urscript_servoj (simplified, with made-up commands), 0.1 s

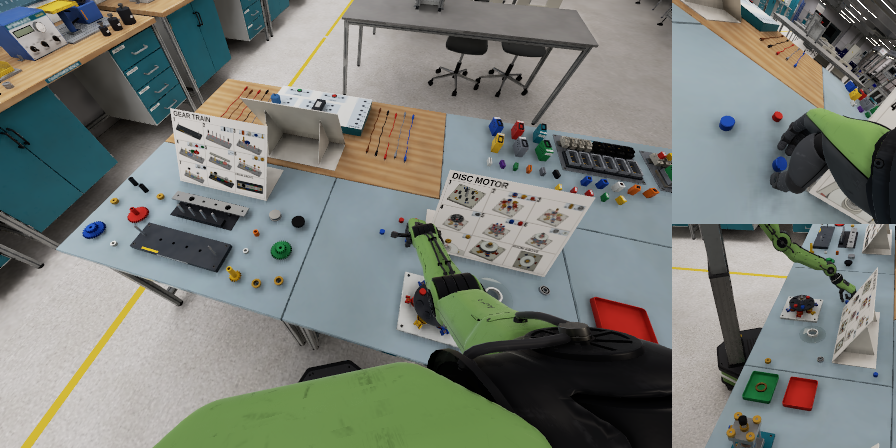R joints 24 16 37 -27 25, 556 -370 17, 0 0 -100, 89 -46 0, 36, tips 15 22 124, 24 72 126, 6 72 126, -10 40 66. Torso joints 912. Base. Head -10 56. Camera 120 -13 855, 55 -10 -83, -18 -98 0
servoj([0.4148, 0.2858, 0.6401, -0.4730, 0.4442])
rq_move(161)
set_thumb([0.015, 0.022, 0.124])
set_index([0.024, 0.072, 0.126])
set_middle([0.006, 0.072, 0.126])
set_ring([-0.010, 0.040, 0.066])
set_torso([0.912])
set_base([0.000, 0.000, 0.0000])
set_head([-0.1777, 0.9813])

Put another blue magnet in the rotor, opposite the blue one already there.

servoj([0.4142, 0.2858, 0.6410, -0.4732, 0.4444])
rq_move(187)
set_thumb([0.015, 0.027, 0.124])
set_index([0.024, 0.066, 0.126])
set_middle([0.006, 0.066, 0.126])
set_base([0.000, 0.000, 0.0001])
